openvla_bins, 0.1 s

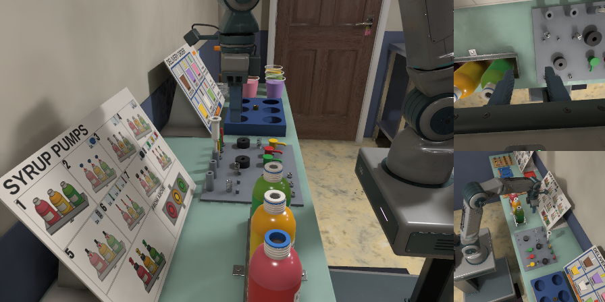R 19 -81 663, 0 90 44, 10 -44 89, 44. Camera 1265, 0 -89 -45

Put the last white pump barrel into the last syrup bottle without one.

123 120 145 128 128 128 102
